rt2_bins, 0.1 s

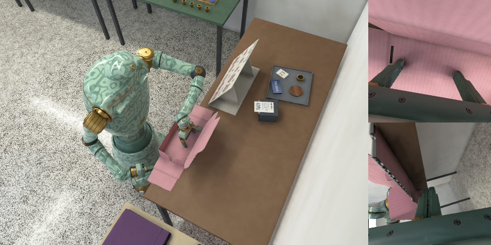R 360 -196 -27, 71 69 -17, -13 -12 -98, 0. L 457 41 16, 15 0 -99, 2 -100 0, 100. Base. Camera 984 -718 1715, -31 42 -85, 87 48 -7

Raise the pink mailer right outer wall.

0 128 128 129 128 128 128 243 128 128 128 128 128 128 23 128 128 128
